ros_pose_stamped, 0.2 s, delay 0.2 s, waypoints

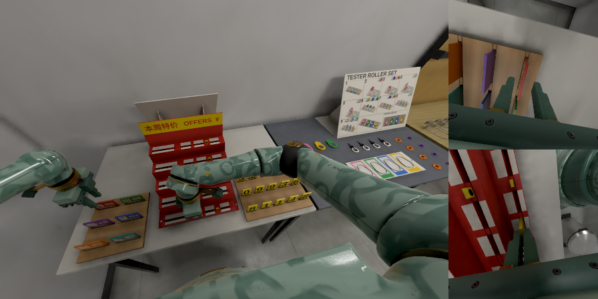R 339 38 52, 0 0 -100, -100 0 0, 4. L 443 387 74, 0 0 -100, 100 0 0, 30. Base. Camera 118 -17 592, 66 -15 -74, -22 -98 0
right_pose: {position: {x: 0.3388, y: 0.0380, z: 0.0515}, orientation: {x: -0.709, y: 0.705, z: -0.002, w: 0.001}}
right_gripper: {position: 0.0039}
left_pose: {position: {x: 0.4432, y: 0.3873, z: 0.0744}, orientation: {x: -0.706, y: -0.708, z: -0.001, w: 0.002}}
left_gripper: {position: 0.0299}
base: {forward: 0.0000, left: 0.0000, turn_left: 0.000}

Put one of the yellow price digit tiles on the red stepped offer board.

right_pose: {position: {x: 0.3391, y: 0.0379, z: 0.0495}, orientation: {x: -0.709, y: 0.706, z: 0.001, w: -0.001}}
right_gripper: {position: 0.0000}
left_pose: {position: {x: 0.4432, y: 0.3877, z: 0.0739}, orientation: {x: -0.706, y: -0.708, z: -0.001, w: 0.003}}
base: {forward: 0.0002, left: 0.0001, turn_left: 0.000}
